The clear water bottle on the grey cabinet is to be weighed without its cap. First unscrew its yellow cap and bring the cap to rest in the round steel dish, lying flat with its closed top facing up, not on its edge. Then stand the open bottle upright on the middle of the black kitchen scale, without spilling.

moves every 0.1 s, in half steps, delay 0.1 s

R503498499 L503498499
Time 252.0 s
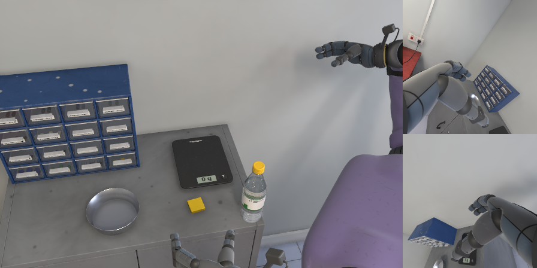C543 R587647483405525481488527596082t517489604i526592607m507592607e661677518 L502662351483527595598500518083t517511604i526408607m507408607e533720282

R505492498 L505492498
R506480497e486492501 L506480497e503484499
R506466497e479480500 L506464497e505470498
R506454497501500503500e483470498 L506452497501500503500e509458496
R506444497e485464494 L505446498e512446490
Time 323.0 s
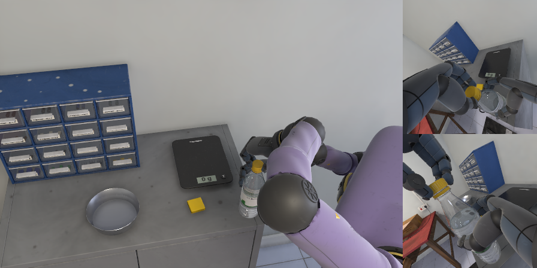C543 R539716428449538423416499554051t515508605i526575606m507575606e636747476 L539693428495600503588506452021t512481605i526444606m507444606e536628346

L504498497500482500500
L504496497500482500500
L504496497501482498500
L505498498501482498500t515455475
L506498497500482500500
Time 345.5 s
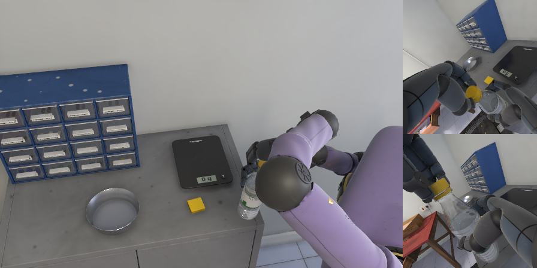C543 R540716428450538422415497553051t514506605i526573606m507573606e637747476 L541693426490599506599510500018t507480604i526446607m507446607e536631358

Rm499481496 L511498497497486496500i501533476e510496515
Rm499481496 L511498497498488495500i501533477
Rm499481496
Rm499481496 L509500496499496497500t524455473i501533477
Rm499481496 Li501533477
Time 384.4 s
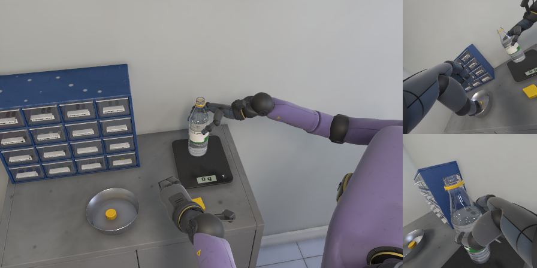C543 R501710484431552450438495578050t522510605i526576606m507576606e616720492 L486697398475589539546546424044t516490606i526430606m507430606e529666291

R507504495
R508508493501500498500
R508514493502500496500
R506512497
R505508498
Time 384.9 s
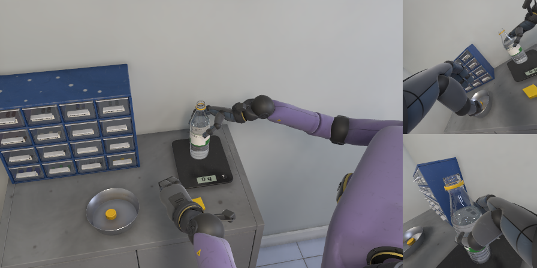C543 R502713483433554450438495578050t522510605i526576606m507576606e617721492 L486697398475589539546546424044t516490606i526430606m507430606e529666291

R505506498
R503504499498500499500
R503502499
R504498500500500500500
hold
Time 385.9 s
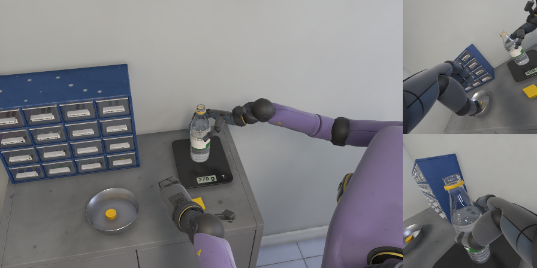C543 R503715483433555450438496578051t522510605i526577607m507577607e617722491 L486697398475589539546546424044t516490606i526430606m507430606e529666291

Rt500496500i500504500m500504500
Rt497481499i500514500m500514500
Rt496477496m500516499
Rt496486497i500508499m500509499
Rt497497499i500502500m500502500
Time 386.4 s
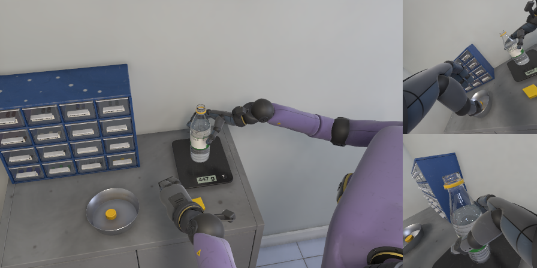C543 R502716482433555450438496578082t520491605i526591607m507591607e617722491 L486697398475589539546546424044t516490606i526430606m507430606e529666291

Rt498502501i500499500m500499500
Rt499502501
hold
R504496502
R510494507
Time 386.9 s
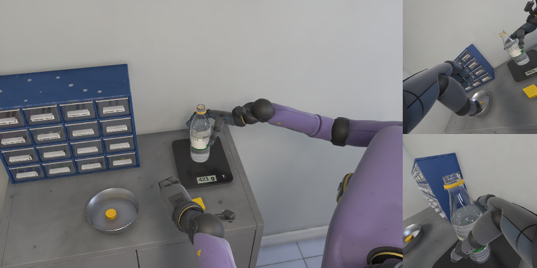C543 R502716482433555450438496578082t517489604i526592606m507592606e617722491 L486697398475589539546546424044t516490606i526430606m507430606e529666291

R518492514
R525490518
R529488522
R539484530e526502519
R549480535
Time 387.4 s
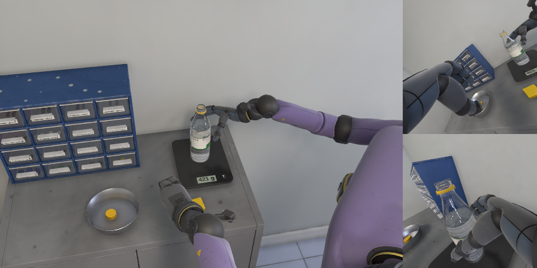C543 R507714486433555450438496578082t517489604i526592606m507592606e621722495 L486697398475589539546546424044t516490606i526430606m507430606e529666291

R563472531
R574464524
R580462507
R578462490
R572462484
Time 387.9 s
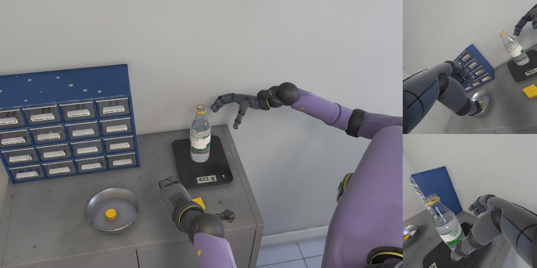C543 R524707493433555450438496579082t517489604i526592606m507592606e635722503 L486697398475589539546546424044t516490606i526430606m507430606e529666291

R563466484
R548474487
R532484492e514502503
R516492495
hold
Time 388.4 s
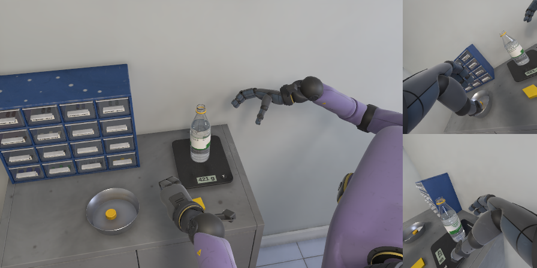C543 R539700489433555450438496579082t517489604i526592606m507592606e644721507 L486697398475589539546546424044t516490606i526430606m507430606e529666291

hold
R502496501 L503498499
hold
hold
hold
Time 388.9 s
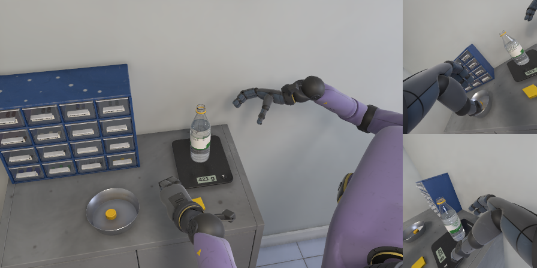C543 R539699489433555450438496578082t517489604i526592606m507592606e644721507 L486697398475589539546546424044t516490606i526430606m507430606e529666291

hold
R503498499
hold
hold
hold
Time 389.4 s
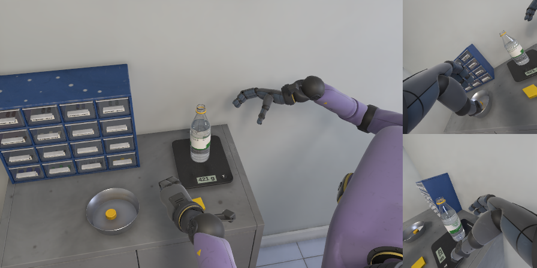C543 R539699489433555450438496578082t517489604i526592606m507592606e644721507 L486697398475589539546546424044t516490606i526430606m507430606e529666291

done
